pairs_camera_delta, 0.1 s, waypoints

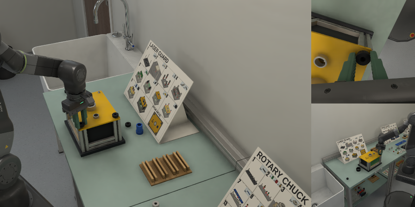R -285 76 1469, 1 82 57, -66 43 -61, 25. Base. Camera 1923, -1 -82 -57

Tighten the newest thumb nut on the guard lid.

position x=+0 y=+0 z=+0 rotation rx=+0.3 ry=+21.0 rz=+14.5 grip=-25 | base forward=+0 left=+0 turn_left=+0.0
